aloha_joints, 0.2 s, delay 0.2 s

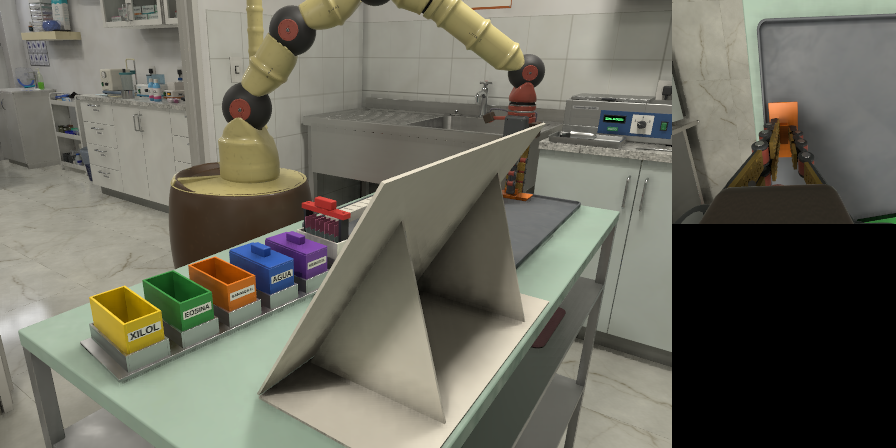R joints -10 34 17 74 1 55 29, 713 126 906, 0 1 -100, -33 -95 -1, 13. Torso joints 161. Base. Camera 654 -1190 1226, -28 90 -32, 95 30 0
[-0.179, 0.589, 0.290, 1.296, 0.009, 0.958, 0.506, 0.10, 0.161, 0.000, 0.000, 0.000]

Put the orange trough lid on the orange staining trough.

[-0.151, 0.509, 0.273, 1.331, 0.009, 1.019, 0.478, 0.06, 0.161, 0.000, 0.000, 0.000]
